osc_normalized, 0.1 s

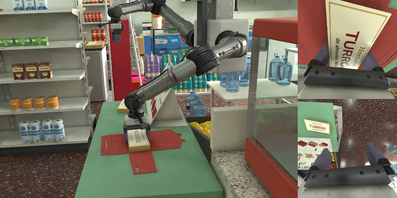R 506 -416 1242, 0 0 -100, 0 -100 0, 94. L 568 328 881, 0 0 -100, 99 -13 0, 85. Base. Camera 816 1453 1412, -25 -92 -29, -96 27 -4

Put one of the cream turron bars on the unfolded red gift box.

[0.000, 0.000, 0.000, 0.000, 0.000, 0.000, -1.00, 0.000, 0.000, 0.000, 0.000, 0.000, 0.000, -1.00, 0.000, 0.000, 0.000]
